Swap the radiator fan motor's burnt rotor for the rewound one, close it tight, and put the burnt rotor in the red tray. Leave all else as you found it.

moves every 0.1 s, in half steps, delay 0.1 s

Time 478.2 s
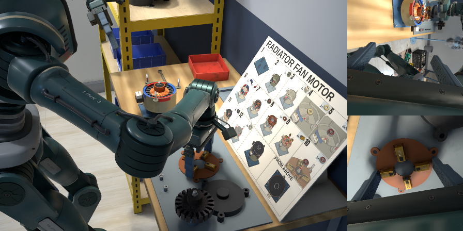C534 R518674447500600500452500412103e489604380 L451634552541559430495425434110e353607597

R500502500
hold
hold
R500502500
hold
R500504500
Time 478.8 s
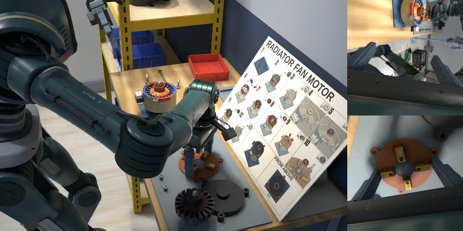C534 R518674447500600500452500412103e489604380 L451634552541559430495425434110e353607597

hold
R498504501
hold
R500500500
R500500500
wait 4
R500500500500500500493
R498500501
hold
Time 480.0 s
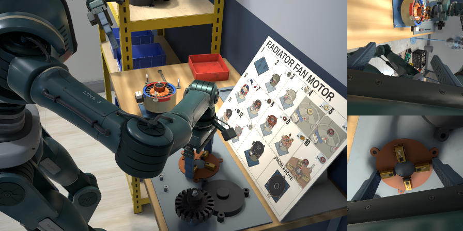C534 R518674447500600500452500412100e489604380 L451634552541559430495425434110e353607597

hold
R500500500500500500493
hold
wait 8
R500498500
R500494500
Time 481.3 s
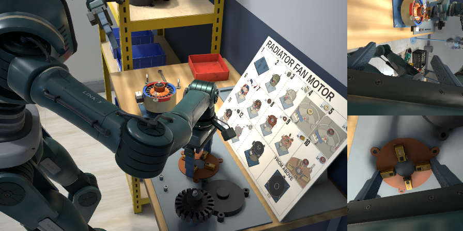C534 R518674447500600500452500412095e489604380 L451634552541559430495425434110e353607597

R502492499
R500494500
R500494500
R501492502
hold
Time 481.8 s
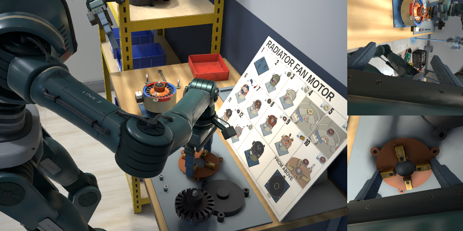C534 R518673447500600500452500412095e489604380 L451634552541559430495425434110e353607597

hold
hold
R500488500
R500476500
R499462498
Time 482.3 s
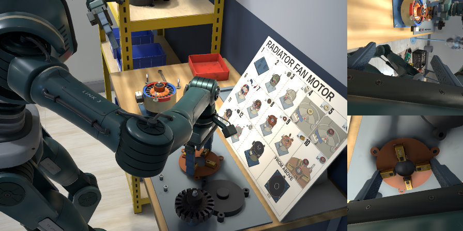C534 R518671448500600500452500412095e489603380 L451634552541559430495425434110e353607597

R499452498
R499444498
R499442498
R499442498
R498446501
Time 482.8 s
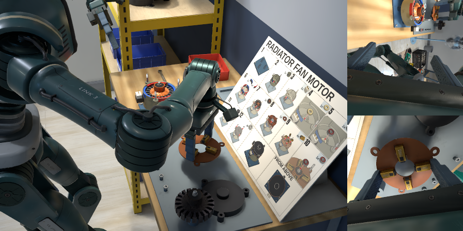C534 R518658447500600500452500412095e489598378 L451634552541559430495425434110e353607597

R496452508
R493460516
R489468527
R487474534
R485480541
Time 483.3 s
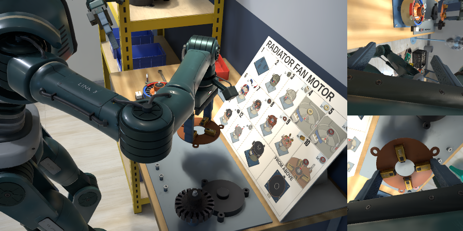C534 R517646450500600500452500412095e491595380 L451634552541559430495425434110e354607597

R481486546
R479484551
R479482551
R480482548e520488540
R482484548
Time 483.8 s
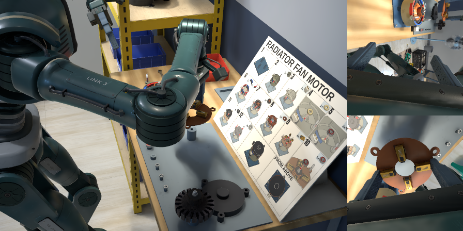C534 R512642463500600500452500412095e496594390 L451634552541559430495425434110e354607597

R481488549
R478494546
R478496546
R478496549
R478498549
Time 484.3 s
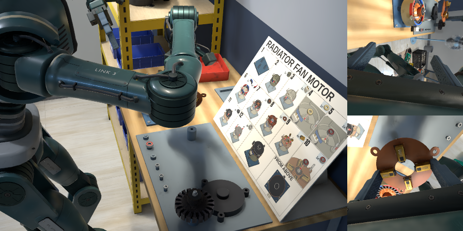C534 R506639475500600500452500412095e501592401 L451634552541559430495425434110e353607597

R478500549
R478500549
R477500550
R478500552
R478500552
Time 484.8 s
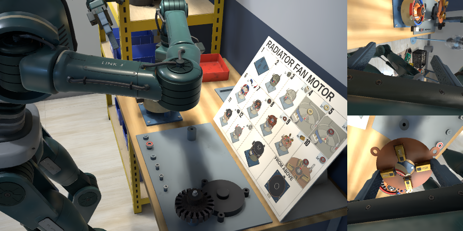C534 R500639489500600500452500412095e504592415 L451634552541559430495425434110e353607597

R478498552
R480498548
R480500548
R480504545
R482506541
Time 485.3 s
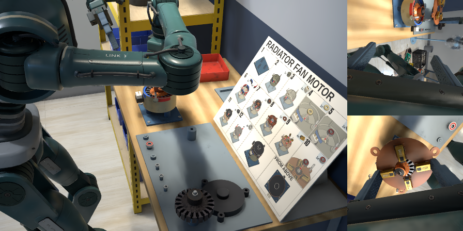C534 R494639502500600500452500412095e504592429 L451634552541559430495425434110e353607597

R484508534
R489510524
R493512514
R495512504
R497508500
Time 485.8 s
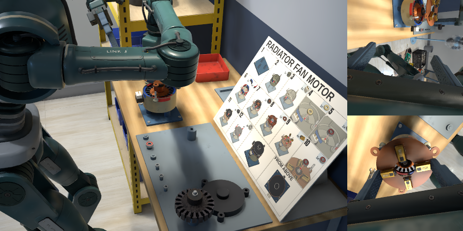C534 R490641510500600500452500412095e503593437 L451634552541559430495425434110e353607597

R500504500
hold
hold
hold
R499500498
R499502498
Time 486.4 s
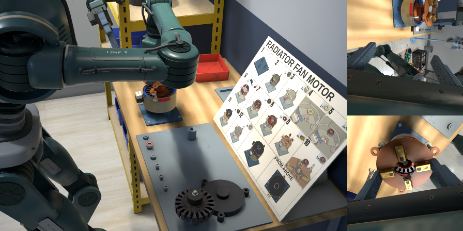C534 R490643510500600500452500412095e503594437 L451634552541559430495425434110e353607597

R502504499
hold
R500504500
hold
R498504501
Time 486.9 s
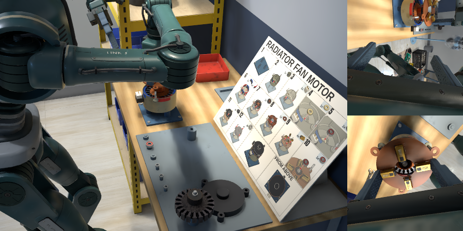C534 R490644510500600500452500412095e503595436 L451634552541559430495425434110e353607597

R501504502
R503504500
R502504499
R500504500
R500504500
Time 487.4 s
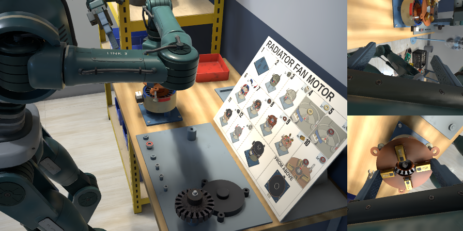C534 R490645510500600500452500412095e503595436 L451634552541559430495425434110e353607597

hold
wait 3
R499500498
R497500500
R498502501
R500502503
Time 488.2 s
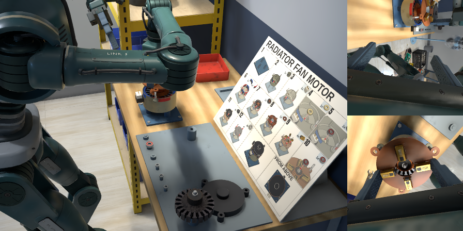C534 R490645510500600500452500412095e503595436 L451634552541559430495425434110e353607597

hold
R498500501
hold
R498502501
hold
hold
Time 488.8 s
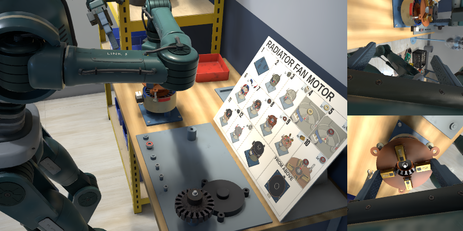C534 R490646511500600500452500412095e503596437 L451634552541559430495425434110e353607597

R500500500
R500502500
hold
R500504500
hold
R499502498
hold
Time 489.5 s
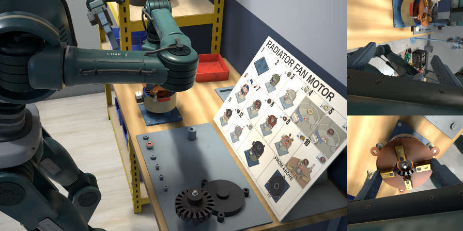C534 R490647511500600500452500412095e503596437 L451634552541559430495425434110e353607597

R500502500
R500502500
R500504500
hold
R499502498
